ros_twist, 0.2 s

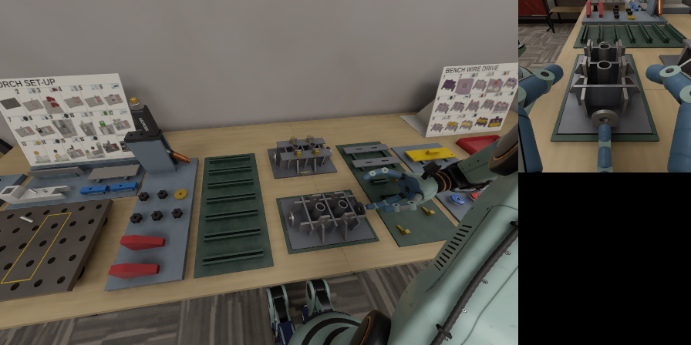R 280 -175 100, 0 96 -28, 86 -14 -48, 104, tips 0 -60 146, 52 30 146, -52 30 146. Base. Camera 60 199 536, 64 -9 -77, -14 -99 0

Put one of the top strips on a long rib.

twist: {linear: {x: 0.046, y: -0.034, z: 0.087}, angular: {x: -0.19, y: 0.06, z: -0.09}}
gripper: {position: 0.094}
thumb: {thumb_x: 0.000, thumb_y: 0.010, thumb_z: 0.000}
index: {index_x: -0.010, index_y: -0.005, index_z: 0.000}
middle: {middle_x: 0.005, middle_y: -0.005, middle_z: 0.000}
cmd_vel: {linear: {x: 0.000, y: 0.000}, angular: {z: 0.00}}
